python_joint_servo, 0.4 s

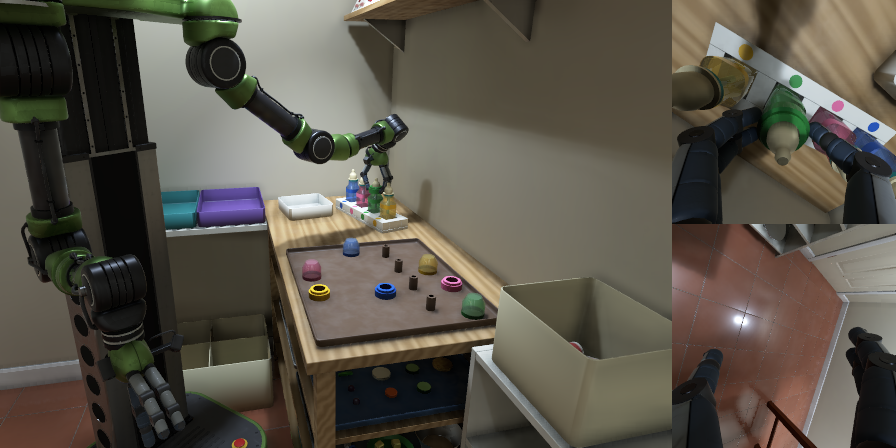R joints 14 -11 117 0 -103 0, 471 -320 829, 66 -17 -73, 71 -18 68, 126, tips 0 -75 146, 12 74 147, -12 74 147. L joints 70 46 55 -41 -108 -86, 230 829 930, 0 0 -100, -100 10 0, 47, tips 0 33 145, 12 -31 147, -12 -33 147. Torso joints 618. Base. Camera 994 -642 1350, -51 80 -32, 84 54 0
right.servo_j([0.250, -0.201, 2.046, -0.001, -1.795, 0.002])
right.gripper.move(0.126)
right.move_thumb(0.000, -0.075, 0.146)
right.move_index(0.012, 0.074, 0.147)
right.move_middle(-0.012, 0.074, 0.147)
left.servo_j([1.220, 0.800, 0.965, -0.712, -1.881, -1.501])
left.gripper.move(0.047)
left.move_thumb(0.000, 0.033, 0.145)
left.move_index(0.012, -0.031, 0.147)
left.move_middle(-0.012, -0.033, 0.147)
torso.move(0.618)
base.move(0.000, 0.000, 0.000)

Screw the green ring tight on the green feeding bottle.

left.servo_j([1.218, 0.784, 0.992, -0.717, -1.847, -1.562])
left.gripper.move(0.031)
left.move_thumb(0.000, 0.022, 0.143)
left.move_index(0.012, -0.023, 0.145)
left.move_middle(-0.012, -0.024, 0.145)
